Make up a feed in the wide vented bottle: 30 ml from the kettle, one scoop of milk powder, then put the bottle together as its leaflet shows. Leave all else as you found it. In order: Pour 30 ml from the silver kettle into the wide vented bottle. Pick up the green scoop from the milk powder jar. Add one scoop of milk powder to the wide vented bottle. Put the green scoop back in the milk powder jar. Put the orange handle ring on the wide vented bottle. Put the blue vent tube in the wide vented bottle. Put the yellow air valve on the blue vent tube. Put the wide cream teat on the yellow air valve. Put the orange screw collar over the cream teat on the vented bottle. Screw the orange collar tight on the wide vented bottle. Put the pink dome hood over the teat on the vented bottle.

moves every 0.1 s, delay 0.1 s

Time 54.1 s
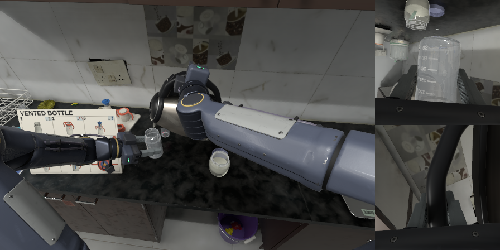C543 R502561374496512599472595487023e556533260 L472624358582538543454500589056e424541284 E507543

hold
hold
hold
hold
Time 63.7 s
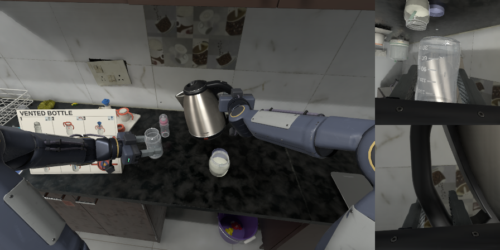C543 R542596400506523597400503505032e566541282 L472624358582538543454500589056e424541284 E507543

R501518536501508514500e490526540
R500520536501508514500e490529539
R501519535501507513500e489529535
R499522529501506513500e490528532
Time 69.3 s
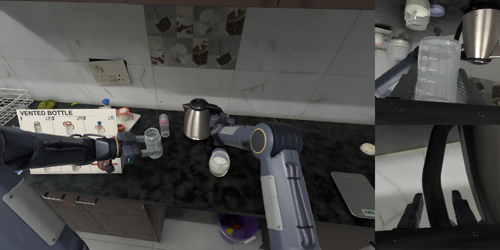C543 R547652432520538590403498523042e550578320 L472624358582538543454500589056e424540284 E507543

R498496487488500501500
R497493482490500502500
R497488478
R496482476498500501470
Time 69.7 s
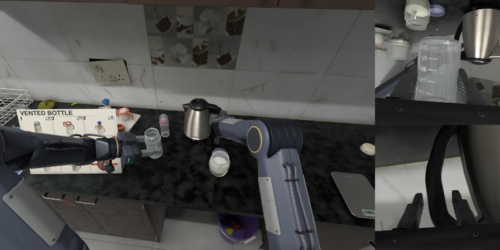C543 R545650426519552583403500523042e548570315 L472624358582538543454500589056e424540284 E507543

R496471476497500500500
R496461477494501501500
R497450478493501502500
R496452478493500502500
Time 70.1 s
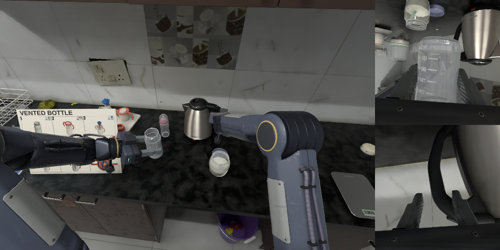C543 R543636416519557580403500523031e551557305 L472624358582538543454500589056e424540284 E507543

R498464484494500501500
R498476489496500501500
R500489495
R500495498499500500500
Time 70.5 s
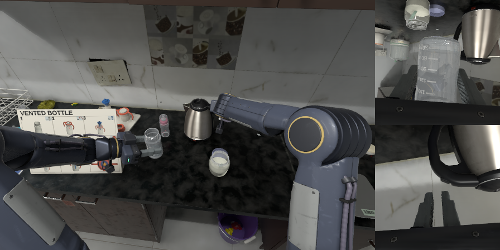C543 R541623411517563575403500523012e557552300 L472624358582538543454500589056e424541284 E507543

hold
hold
hold
R503499498 L502499499 B500500501
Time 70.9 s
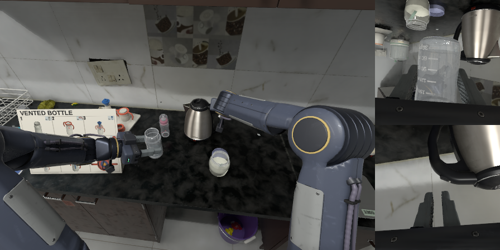C543 R542623411518564575403500523012e557552300 L472624358582538543454500589056e424541284 E507543

R505499498500501500500 L503499499 B500500503
R507499497 L505499499500501500500 B501500504
R508499496500502501500 L506499499 B501499506
R511499496 L508499500500502500500 B501499508
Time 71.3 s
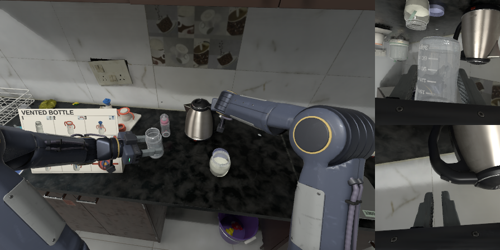C543 R544622410518564574403500524012e558552300 L473624359583538542455500589056e424541285 E507543

R513499495500502500500 L509499500501502500500 B501500510
R514499494501503499500 L510499500501503500500 B501500512
R515499493500503500500 L511499500500503500500 B501500513
R518499492500503500500 L513499499500503500500 B501500515
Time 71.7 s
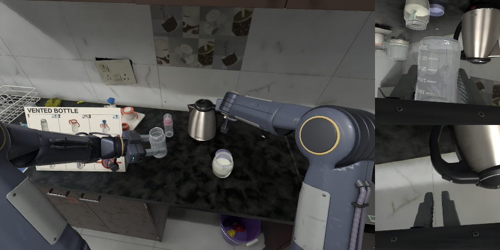C543 R549623408521564574404500528012e560551298 L477624359584537539458500591056e425541286 E507543

R521499491500503500500 L515499499500503500500 B501500516
R521500490500503500500 L515499500500503499500 B501500518
R523499490500504500500 L516499500500504500500 B502500519
R524499489500505500500 L517499499500504500500 B502500520
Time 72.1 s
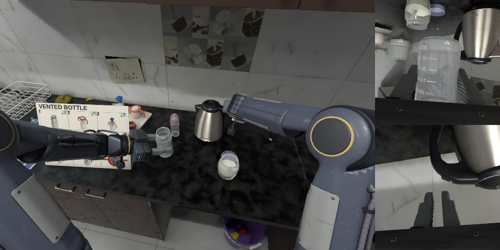C543 R557622405524564573405500532012e563549295 L483624359586537535462500593056e426542289 E507543

R525500488500505500500 L518499499500504500500e508501509 B502500521
R526499487500504500500 L519499499500504500500 B502500522
R526499486500504500500 L519499498500505500500 B502500523
R528499485500505500500 L520499498500505500500 B502500524
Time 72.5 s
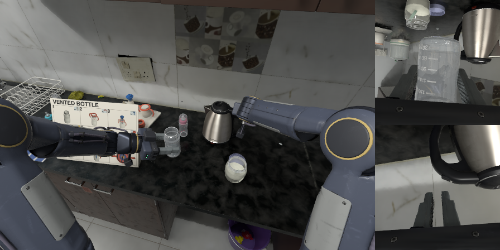C543 R568623400529564571407500538012e566547291 L491624359588538529468500595056e429542292 E507543

R527499484500505500500 L521499498501505500500 B502500524
R527499484500505500500 L521499497501505500500 B502499524
R527500484500505500500 L520499497500505500500 B502499524
R527499483500505500500 L521499497500505500500 B503500525
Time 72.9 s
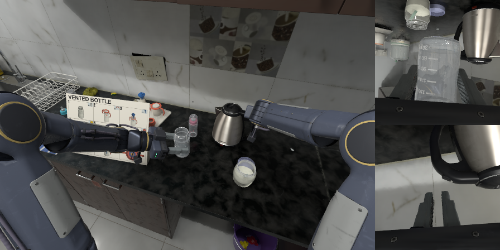C543 R579623394534564569410500545012e570544287 L500624359590537523475500597056e432543296 E507543

R527499482500505500500 L521499496500505500500 B503500525
R525500482500505500500 L519499496500504500500 B502500524
R525499482500505500500 L520499495500504500500 B502500524
R524499481500505500500e502496490 L520499495500505500500 B502500524
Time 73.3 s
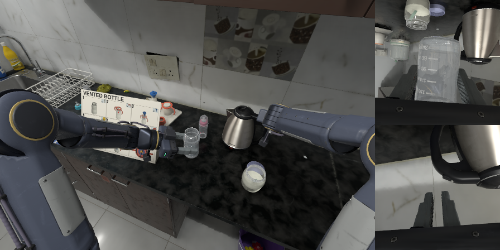C543 R590623386539564566414500551012e573543281 L508624357591538516482500598056e434544299 E507543

R523500482500505500500 L518500496500505500500 B502500523
R522500482500505500500 L518499495500505499500 B502500523
R521499482500505500500 L517498494500504499500 B502500522
R520499482500504500500 L516499494500504500500 B502500520
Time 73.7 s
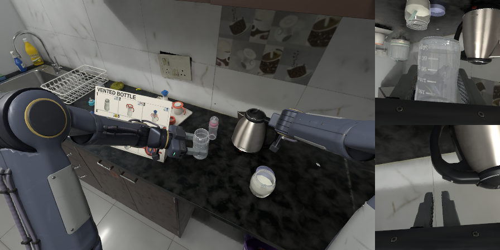C543 R600623379543564563418500557012e574541277 L516624356592537510489500599056e438545302 E507543

R519499483500504500500 L516499494500504500500 B502500520
R517499484500504500500 L514499495501504500500 B501499519
R515499485500504499500 L513500496500503500500 B501499517
R514499485500503500500 L512499495500503500500 B501500515
